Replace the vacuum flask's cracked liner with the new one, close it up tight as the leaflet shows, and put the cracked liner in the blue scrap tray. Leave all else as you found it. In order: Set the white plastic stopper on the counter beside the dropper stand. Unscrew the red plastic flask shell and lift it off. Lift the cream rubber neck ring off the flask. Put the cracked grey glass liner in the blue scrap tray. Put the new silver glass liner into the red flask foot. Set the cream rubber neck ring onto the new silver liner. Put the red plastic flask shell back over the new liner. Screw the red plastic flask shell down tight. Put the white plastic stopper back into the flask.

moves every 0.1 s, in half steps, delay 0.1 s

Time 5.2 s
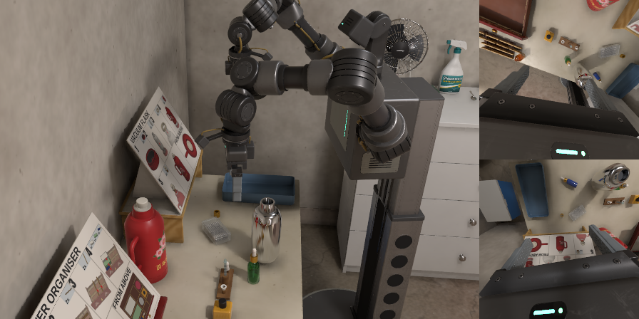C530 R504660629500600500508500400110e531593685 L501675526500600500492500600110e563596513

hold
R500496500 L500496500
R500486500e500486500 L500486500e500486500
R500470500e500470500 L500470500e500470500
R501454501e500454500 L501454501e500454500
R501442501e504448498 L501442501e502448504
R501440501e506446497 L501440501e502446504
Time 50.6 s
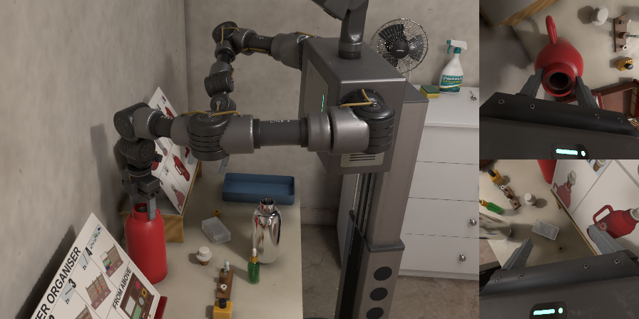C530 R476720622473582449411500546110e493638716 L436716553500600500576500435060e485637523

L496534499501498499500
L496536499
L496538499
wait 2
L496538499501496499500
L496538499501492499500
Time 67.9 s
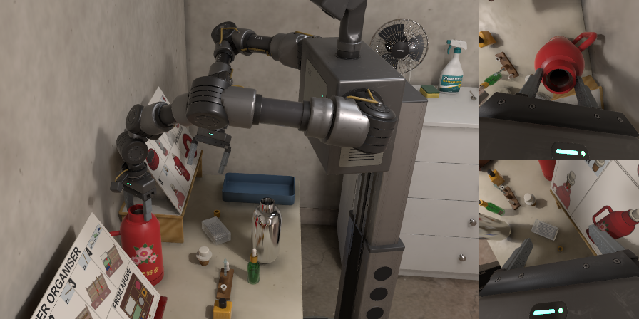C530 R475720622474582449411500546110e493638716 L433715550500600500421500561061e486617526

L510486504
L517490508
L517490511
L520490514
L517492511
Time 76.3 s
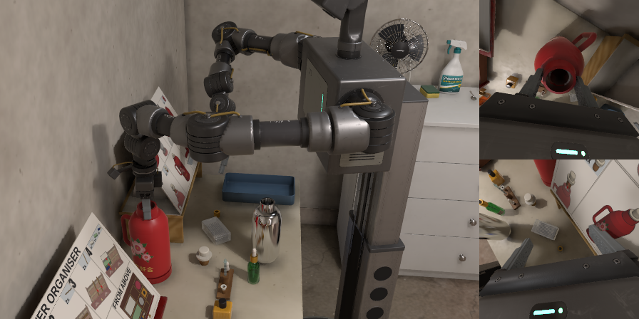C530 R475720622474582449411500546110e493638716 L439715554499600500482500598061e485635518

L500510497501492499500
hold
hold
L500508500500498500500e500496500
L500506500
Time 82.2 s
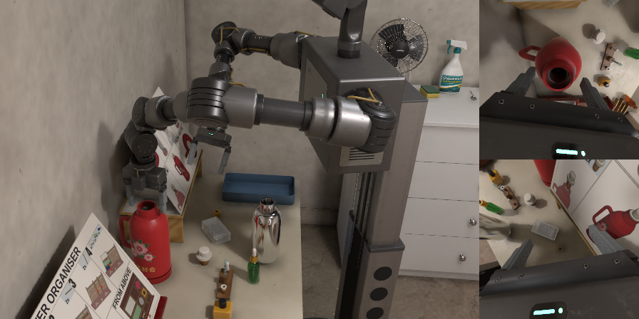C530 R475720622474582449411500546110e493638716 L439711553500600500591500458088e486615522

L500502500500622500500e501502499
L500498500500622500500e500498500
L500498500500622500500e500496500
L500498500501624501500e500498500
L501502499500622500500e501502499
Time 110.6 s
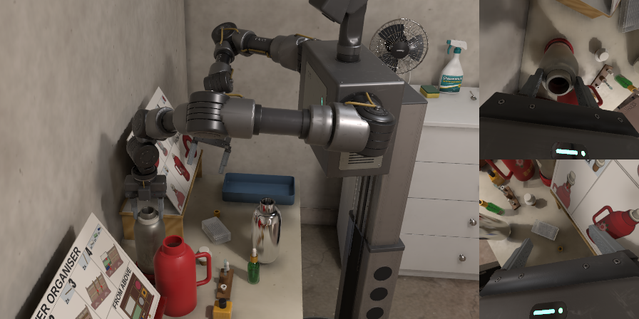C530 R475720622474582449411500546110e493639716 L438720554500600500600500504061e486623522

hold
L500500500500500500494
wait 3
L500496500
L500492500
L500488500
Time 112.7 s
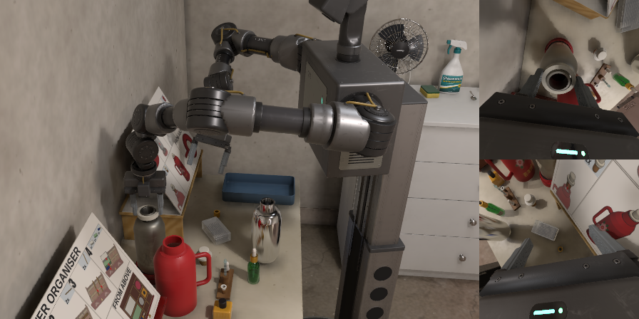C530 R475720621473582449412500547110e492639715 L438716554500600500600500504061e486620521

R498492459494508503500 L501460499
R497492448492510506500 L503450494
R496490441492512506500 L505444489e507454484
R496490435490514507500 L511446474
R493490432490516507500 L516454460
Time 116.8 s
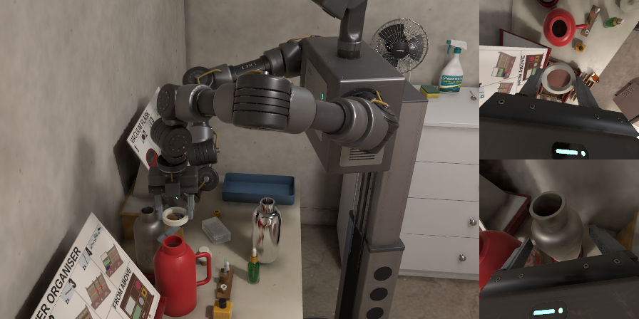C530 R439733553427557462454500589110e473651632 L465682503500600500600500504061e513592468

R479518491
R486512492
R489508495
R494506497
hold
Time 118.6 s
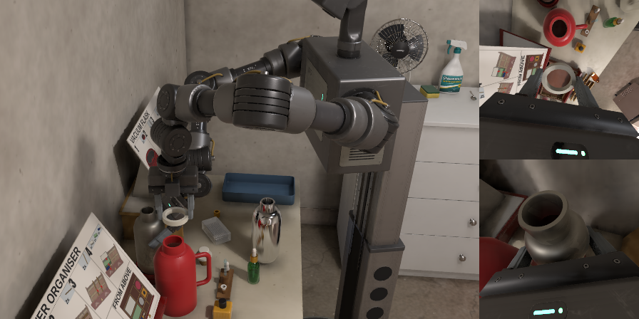C530 R435736551427557462454500589093e474653629 L465682503500600500600500504061e513592468

hold
R500500500500500500494
hold
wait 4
R500494500
R500488500
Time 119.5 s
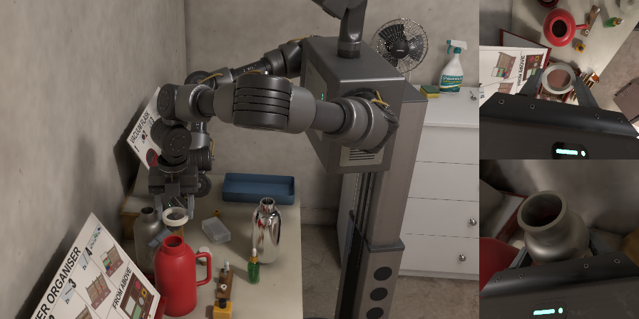C530 R435736551427557462454500589087e474653629 L465682503500600500600500504061e513592468

R500482500
R499482501
R500482503
R500482503
R503482500
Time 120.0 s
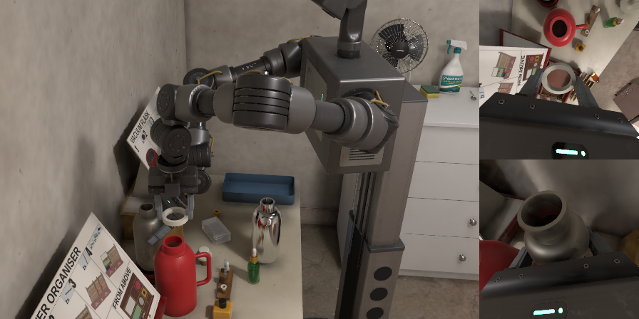C530 R435732551427557462454500589087e473651630 L465682503500600500600500504061e513592468

R501482499
R501488499
hold
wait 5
R501488501500500500492
R501476501
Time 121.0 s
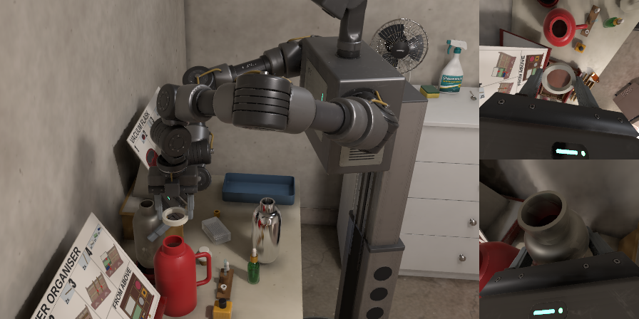C530 R435730551427557462454500589087e472650631 L465682503500600500600500504061e513592468

R501460501
R504452504
R513444510e492470517
R524444518501500499500
R542458526501498499500
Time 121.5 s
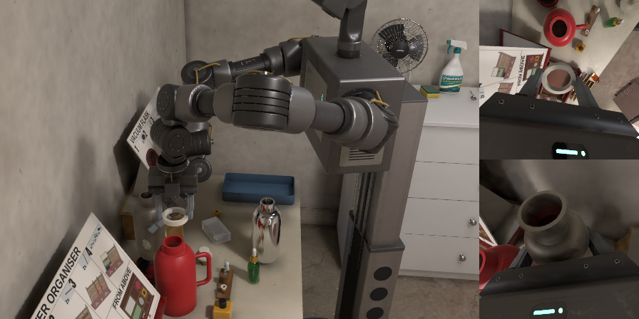C530 R436722552427558462454500589087e471646634 L465682503500600500600500504061e513592468

R557478533501498499500
R566490535501496499500
R570494537
R570496537501498496500e503528517
R570500537501498496500
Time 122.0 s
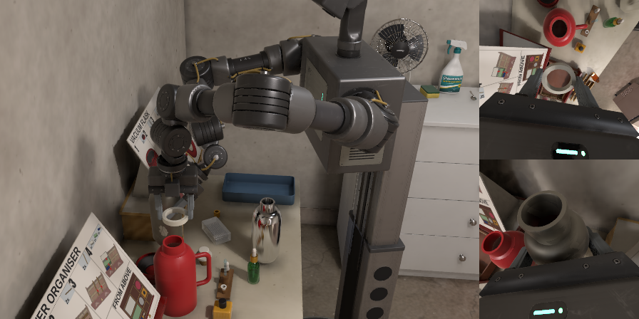C530 R450715560429559461452500588087e470647642 L465682503500600500600500504061e513592468

R566500538503498497500
R564502540503498497500e508532483
R562502545504498493500e502472446
R556506554505502489500e497404414
R544512567510506484500e498388424
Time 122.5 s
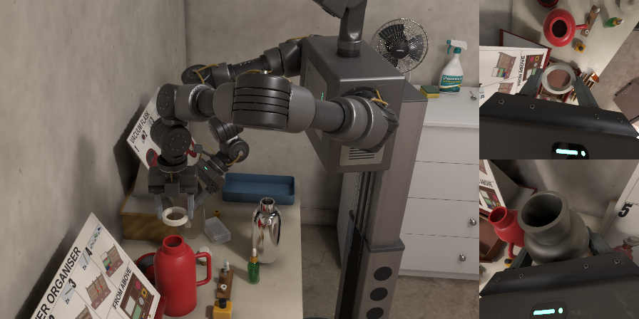C530 R465715570433563460449501586087e471645635 L465682503500600500600500504061e513592468

R534516574512508481500e500404456
R531520580514510477500e498426487
R529516583514510477500e497428506
R527514584512510476500e496438521 Le500498500
R530512584512508476500
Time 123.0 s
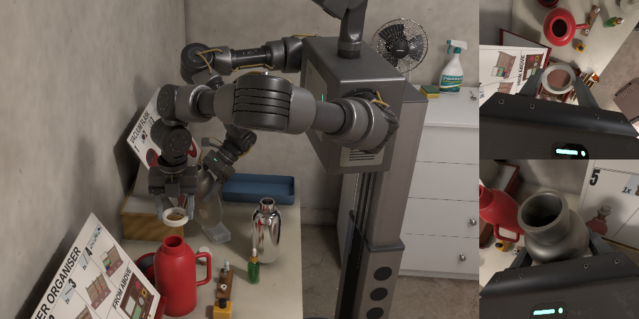C530 R473719587442576470455501589087e470626632 L465682503500600500600500504061e512590468

R533514579514510474500
R531506571512510476500
R533514570512510473500
R531518571509510473500
R528522572508512472500
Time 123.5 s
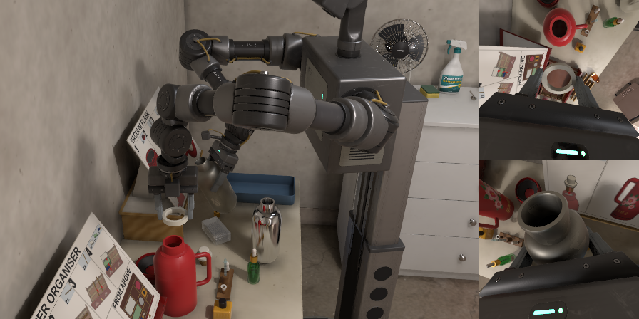C530 R480722604457588482462500593087e468624647 L465682502500600500600500504061e513592468

R527524570506512470500
R527524567508512469500
R527524565506514470500
R528522563508514472500
R528520566508514472500
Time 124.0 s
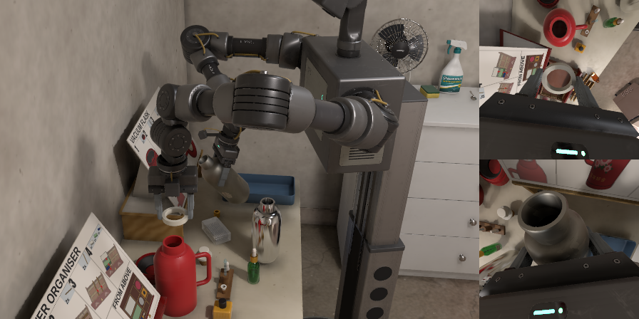C530 R486727619476597490471502596087e469627666 L465682503500600500600500504061e513592468

R528520569506512470500
R528520569506512470500
R528520566506512470500
R528520563508514472500e527522567
R528518560506514470500e528530569 Le501500499
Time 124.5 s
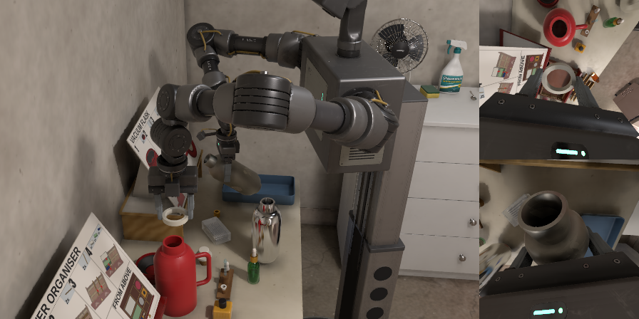C530 R492733635499600497482502598087e474630684 L465682503500600500600500504061e513592468

R528516560506514470500
R531518557506512470500
R535512553504512470500
R546516547504512470500
R552516541501512470500e528530540
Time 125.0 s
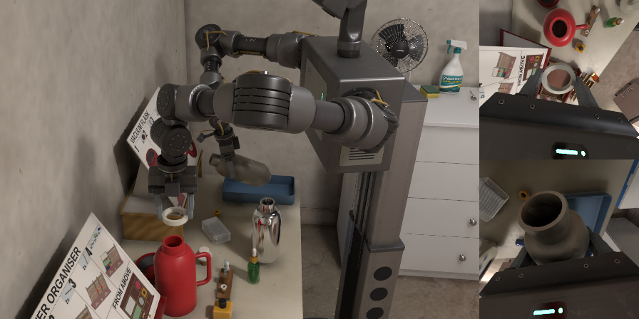C530 R500737650525597501494501600087e481636700 L465682503500600500600500504061e513592468

R555520538501510470500e531540540
R552522539499510469500
R553524540501512467500
R550526537501512470500
R543540530501508476500
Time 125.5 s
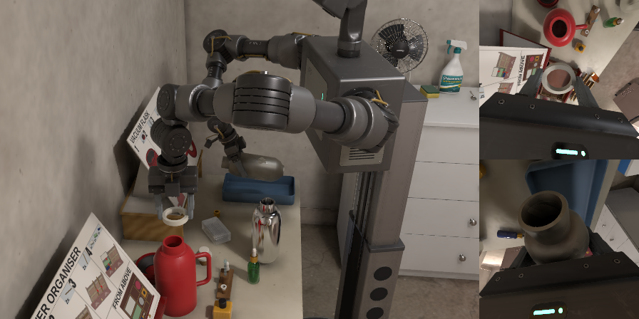C530 R511742658546589498502501600087e487643707 L465682503500600500600500504061e513592468

R530554523500506483500
R519558515500504489500
R510550510
R503538503
R501528501
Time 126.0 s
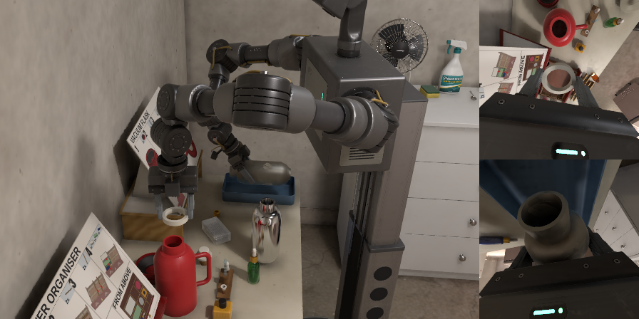C530 R518755664557582496508500600087e489654707 L465682503500600500600500504061e513592468

R500516500
hold
hold
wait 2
R501502499
R500506497
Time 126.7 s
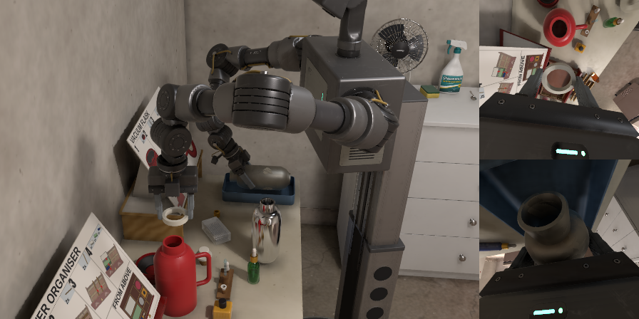C530 R518758664557582496508500600087e489655707 L465682503500600500600500504061e513592468

R500508497
R499506499
R499506499
R499506499
R500506500
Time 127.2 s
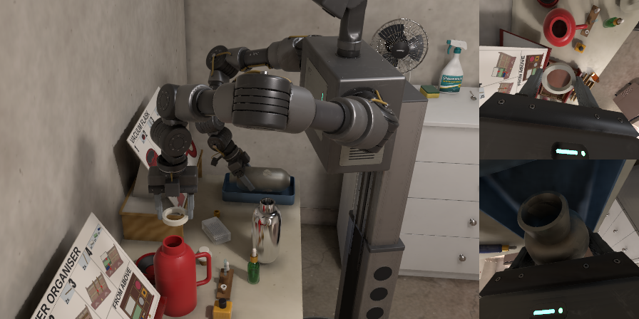C530 R518760663557582496508500600087e489657705 L465682503500600500600500504061e513592468

R500504500
R501506501
R501506499
R501508499
R500506497
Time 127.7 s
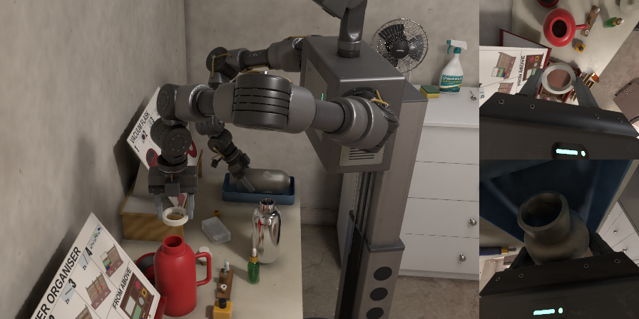C530 R518761663557582496508500600087e489658705 L465682503500600500600500504061e513592468

R501506499
R500506500
R500506500
R499504501
R500504500
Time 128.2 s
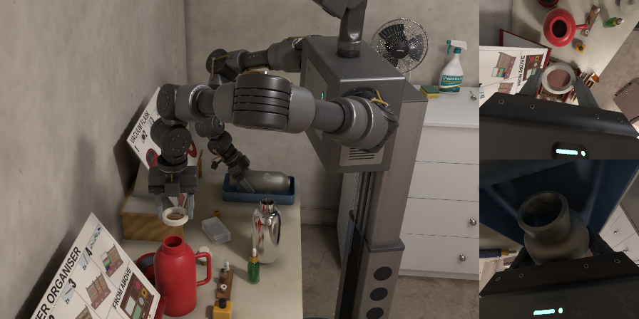C530 R518763663557582496508500600087e489659704 L465682503500600500600500504061e513592468

R500506500
R503506500
R500498500
hold
hold
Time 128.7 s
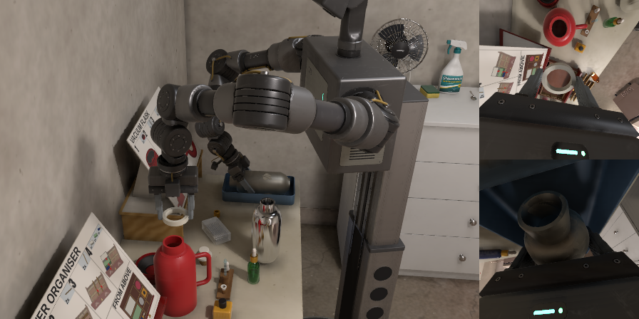C530 R518764663557582496507500600087e489659704 L465682503500600500600500504061e513592468

hold
hold
hold
R501500499500500500514
hold
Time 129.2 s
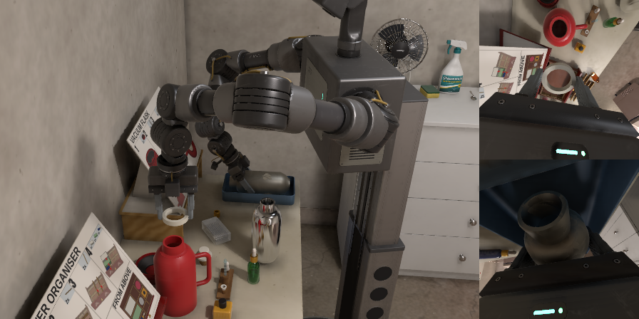C530 R518764663557582496508500600087e489659704 L465682503500600500600500504061e513592468

R500500500
hold
hold
hold
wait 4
R499490499
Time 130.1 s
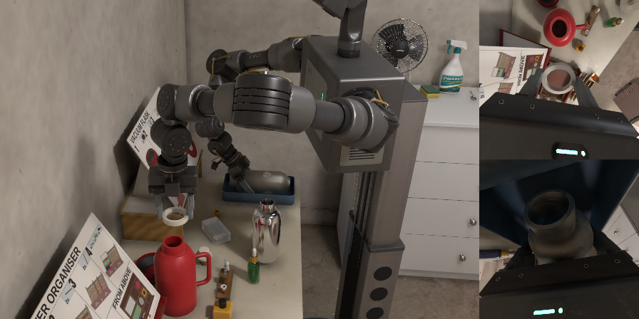C530 R518764663557582496508500600101e489659704 L465682503500600500600500504061e513592468

R497480500500500500504
R492466500
R490456502
R484444499
R482436499500498500500
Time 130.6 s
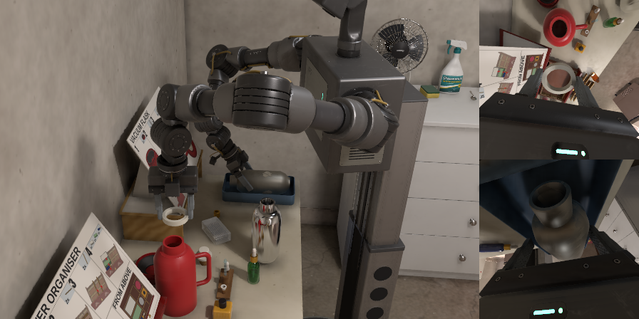C530 R516756663557582496508500600105e489654707 L465682503500600500600500504061e513592468

R477434495499492504500
R477440489499484510500
R480458481498478517500
R481476476498472520500
R484486473496470521500
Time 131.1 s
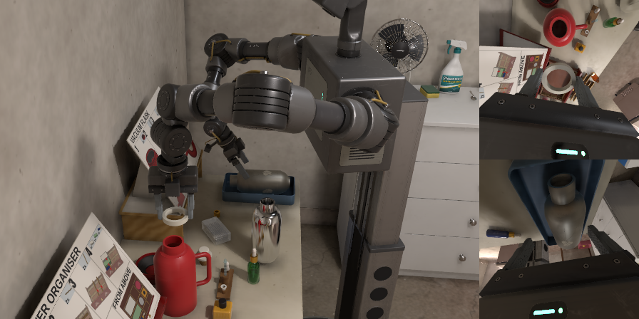C530 R511744660549587501495502600105e486646706 L465682503500600500600500504061e513592468

R482488472495468523503e475482468
R482490472495470523500
R482490472495470523500
R482490472495470523500
R482488472495470523500
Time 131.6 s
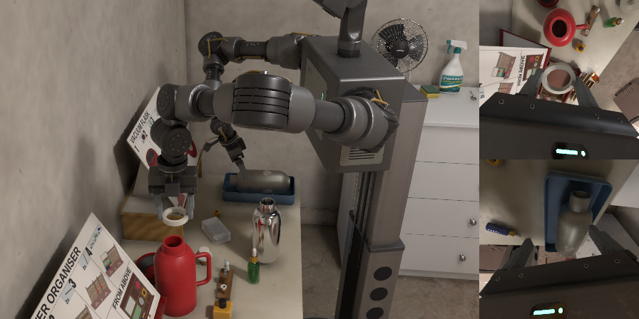C530 R507741654531595508469502595108e481642699 L465682503500600500600500504061e513592468

R485490469493470521500
R489492468489468520500
R495494465486468517500
R499494463482470516500
R502496460481470515500
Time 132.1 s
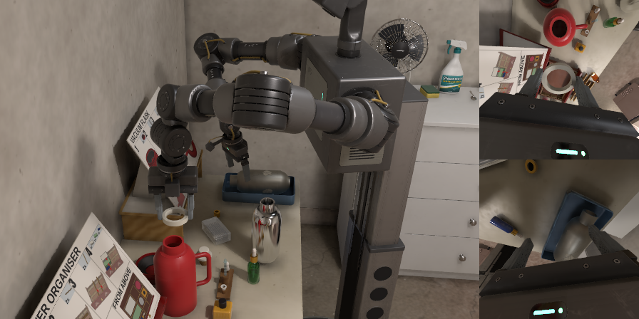C530 R504739646514599504446504584108e478642694 L465682503500600500600500504061e513592468

R502498460481472515500
R503498459479470513500
R501496459479470513500
R501496459479470513500
R499496460481470515500
